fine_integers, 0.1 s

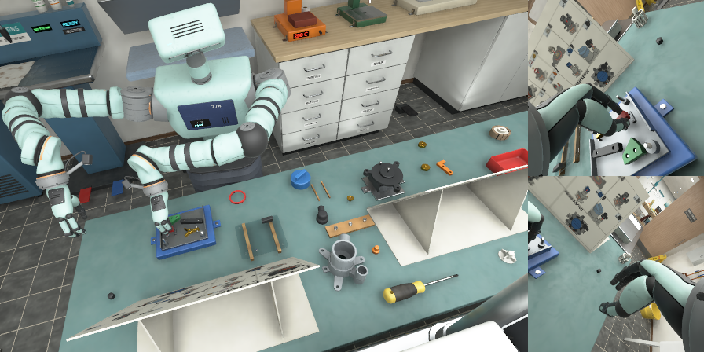R 528 -318 154, 0 0 -100, 99 17 0, 35, tips 12 16 105, 18 63 105, 3 63 106. L 507 -129 54, 2 4 -100, -97 -22 -3, 2, tips 16 -28 104, 16 -49 106, 5 -38 53. Base. Camera 973 164 738, -67 0 -74, 9 99 -8
52838,-31833,15400,20271,23994,-74,3511,1239,1557,10469,1795,6313,10522,326,6343,10558,50735,-12927,5392,-24254,19284,129,245,1625,-2848,10391,1606,-4930,10566,521,-3776,5258,0,0,0

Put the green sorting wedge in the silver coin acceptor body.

52836,-31849,15395,20273,23994,-73,3504,1250,1530,10470,1791,6323,10520,329,6351,10554,50752,-12826,5122,-23490,19526,135,0,1684,-4214,9889,1643,-3390,9956,521,-3779,5252,2,-4,-1
